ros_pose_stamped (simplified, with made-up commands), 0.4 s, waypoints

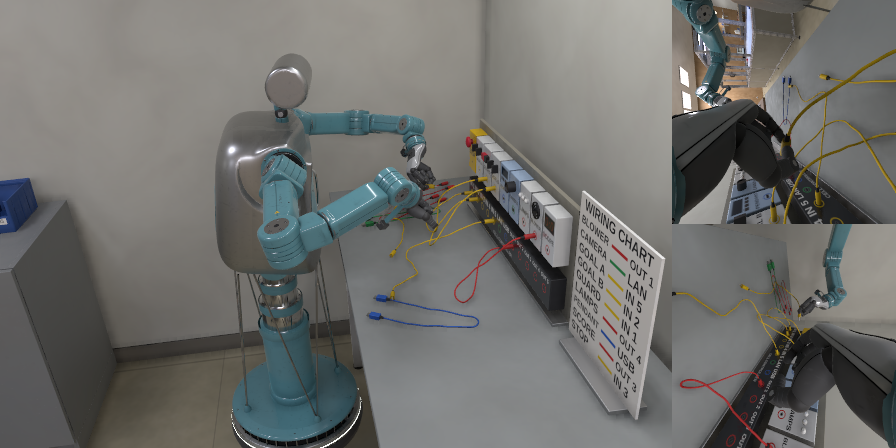R 443 -344 228, 67 1 -74, -1 100 0, 11, tips 17 28 107, 17 66 108, 6 43 74. L 511 5 170, 52 -42 -74, 62 79 0, 2, tips 19 -34 106, 18 -58 107, 7 -45 62. Base. Camera 142 -1714 921, 3 90 -44, 99 -8 -9
right_pose: {position: {x: 0.4433, y: -0.3437, z: 0.2281}, orientation: {x: -0.004, y: 0.934, z: 0.002, w: 0.357}}
right_gripper: {position: 0.0114}
right_thumb: {thumb_x: 0.0175, thumb_y: 0.0281, thumb_z: 0.1066}
right_index: {index_x: 0.0175, index_y: 0.0657, index_z: 0.1079}
right_middle: {middle_x: 0.0058, middle_y: 0.0432, middle_z: 0.0742}
left_pose: {position: {x: 0.5110, y: 0.0050, z: 0.1698}, orientation: {x: 0.305, y: 0.882, z: -0.120, w: 0.339}}
left_gripper: {position: 0.0024}
left_thumb: {thumb_x: 0.0188, thumb_y: -0.0339, thumb_z: 0.1062}
left_index: {index_x: 0.0184, index_y: -0.0575, index_z: 0.1074}
left_middle: {middle_x: 0.0066, middle_y: -0.0450, middle_z: 0.0623}
base: {forward: 0.0000, left: 0.0000, turn_left: 0.000}

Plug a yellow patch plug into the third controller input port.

right_pose: {position: {x: 0.4432, y: -0.3436, z: 0.2278}, orientation: {x: -0.004, y: 0.934, z: 0.002, w: 0.357}}
right_gripper: {position: 0.0117}
right_thumb: {thumb_x: 0.0179, thumb_y: 0.0281, thumb_z: 0.1066}
right_index: {index_x: 0.0174, index_y: 0.0656, index_z: 0.1079}
right_middle: {middle_x: 0.0057, middle_y: 0.0438, middle_z: 0.0737}
left_pose: {position: {x: 0.5432, y: 0.0187, z: 0.1445}, orientation: {x: 0.170, y: 0.918, z: -0.067, w: 0.352}}
left_gripper: {position: 0.0001}
left_thumb: {thumb_x: 0.0178, thumb_y: -0.0409, thumb_z: 0.1027}
left_index: {index_x: 0.0194, index_y: -0.0505, index_z: 0.1034}
left_middle: {middle_x: 0.0066, middle_y: -0.0443, middle_z: 0.0631}
